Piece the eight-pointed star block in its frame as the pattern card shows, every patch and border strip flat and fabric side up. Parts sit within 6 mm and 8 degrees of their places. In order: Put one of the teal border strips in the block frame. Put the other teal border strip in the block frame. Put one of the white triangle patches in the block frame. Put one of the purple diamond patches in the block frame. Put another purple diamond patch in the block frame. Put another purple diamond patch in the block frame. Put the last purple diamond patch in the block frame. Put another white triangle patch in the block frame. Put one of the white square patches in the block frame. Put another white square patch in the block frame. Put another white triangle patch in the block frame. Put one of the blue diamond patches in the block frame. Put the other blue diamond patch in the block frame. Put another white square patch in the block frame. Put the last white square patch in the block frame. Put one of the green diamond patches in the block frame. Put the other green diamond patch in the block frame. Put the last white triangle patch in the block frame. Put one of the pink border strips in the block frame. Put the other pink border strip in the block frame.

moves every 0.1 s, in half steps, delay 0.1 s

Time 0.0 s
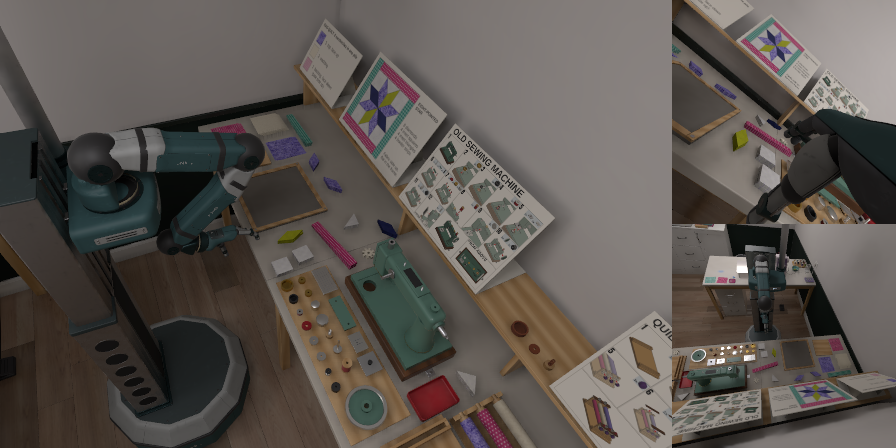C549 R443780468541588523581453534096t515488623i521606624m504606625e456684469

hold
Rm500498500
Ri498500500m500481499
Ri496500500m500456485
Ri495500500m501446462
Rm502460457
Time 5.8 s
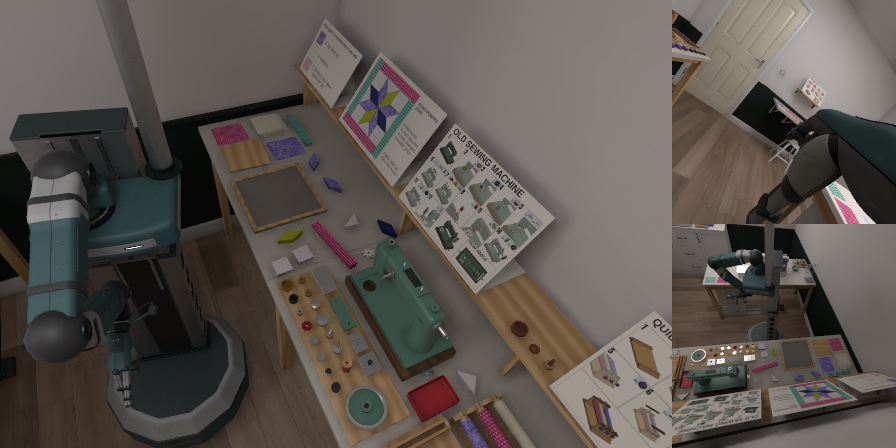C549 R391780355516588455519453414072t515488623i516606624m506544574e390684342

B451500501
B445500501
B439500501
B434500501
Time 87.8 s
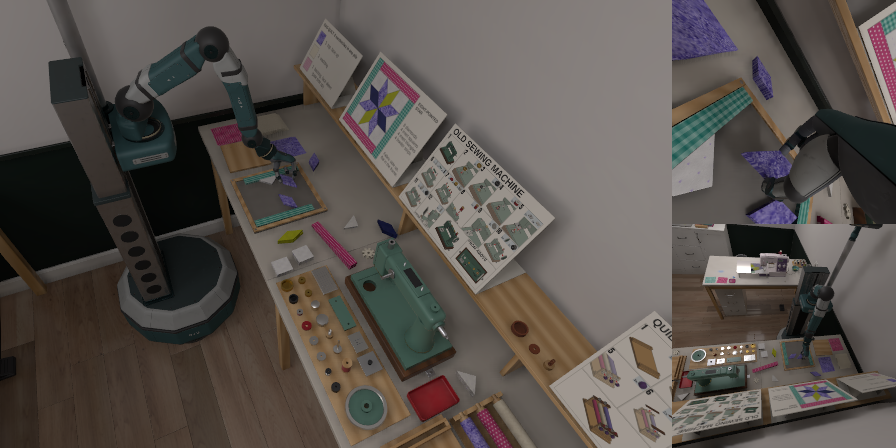C549 R470795565512596476590499543023t515520624i515573625m506544569e421658560

R419502485498498501500
R429516488498498501500
R445530489
R469534494
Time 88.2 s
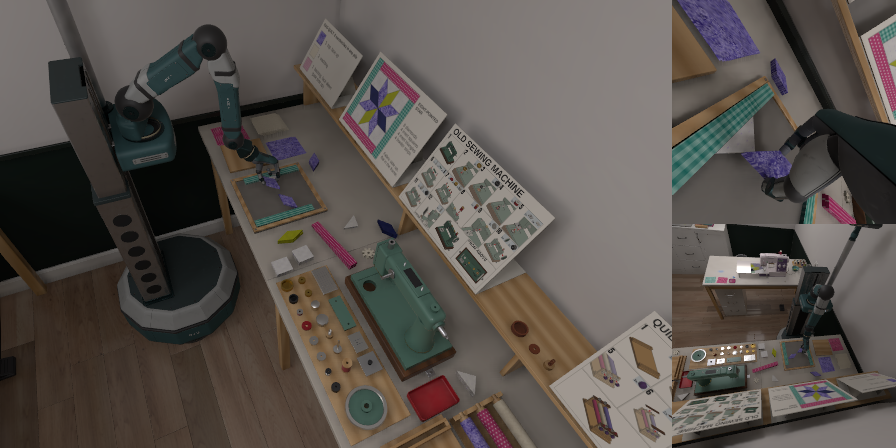C549 R455798563512596475590500544023t515520624i515573625m506544569e421659560

R490530498500500500500
R498522501
R501512502
R502508504500498500500
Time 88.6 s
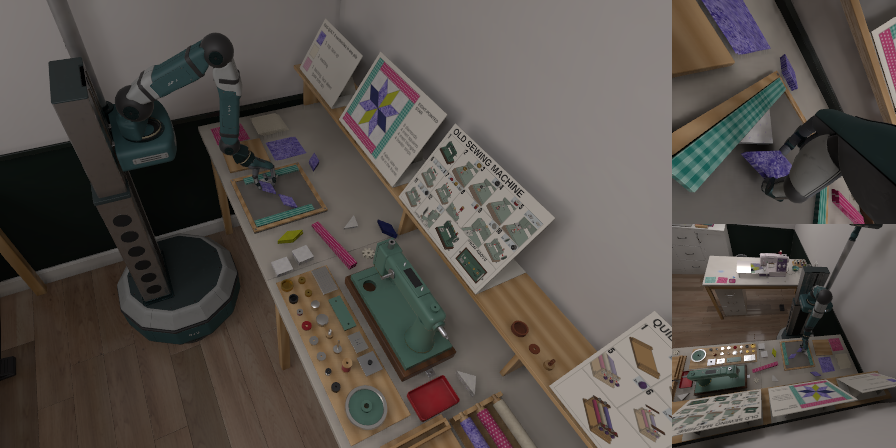C549 R454803563513596475590500544023t515520624i515573625m506544569e424663560

R502510504
R502510505
R501508508500498500500
R501504508
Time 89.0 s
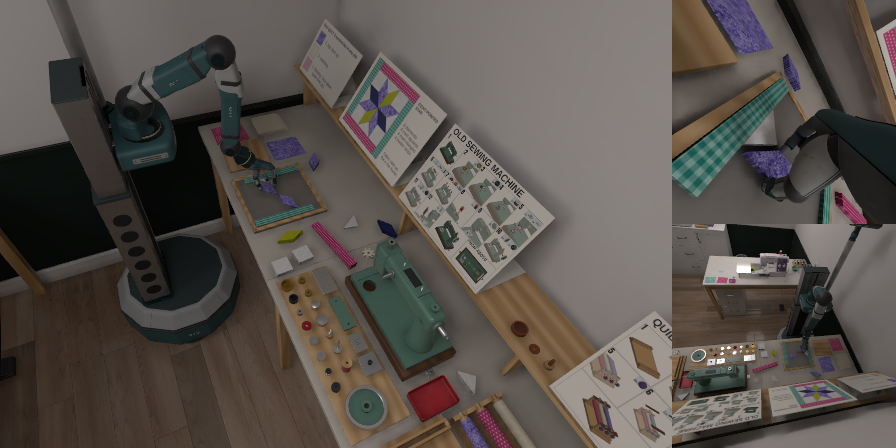C549 R454805564513596475589500545023t515520624i515573625m506544569e426665561

R501502506500498500500
hold
hold
hold
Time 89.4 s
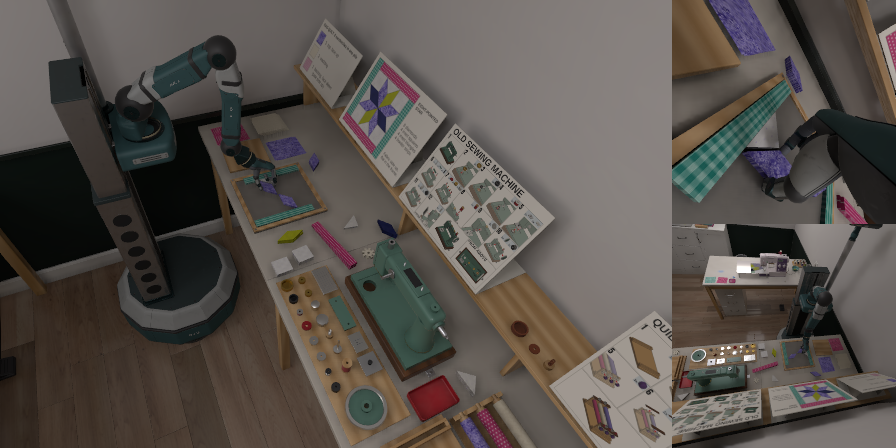C549 R454805565513596475589500546023t515520624i515573625m506544569e426665562

R501500502
R502498504
hold
R501498502
R501500502
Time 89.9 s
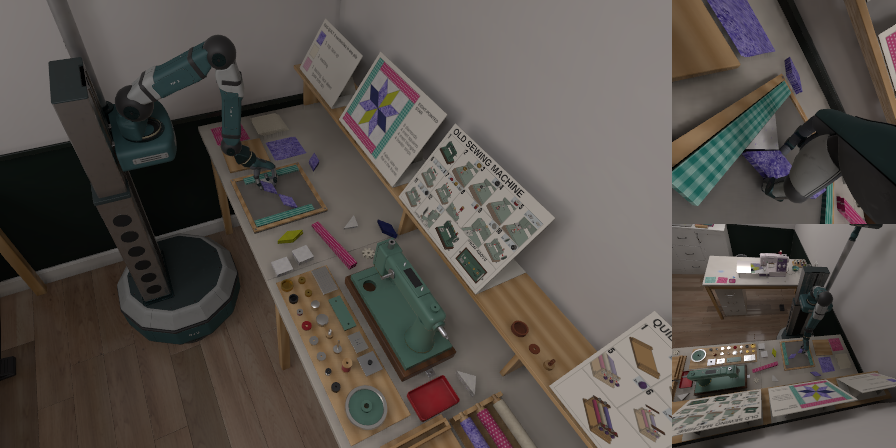C549 R454805565513596475589500546023t515520624i515573625m506544569e425665562

hold
hold
hold
Rt499502500i500498500
Rt499500500i500499500
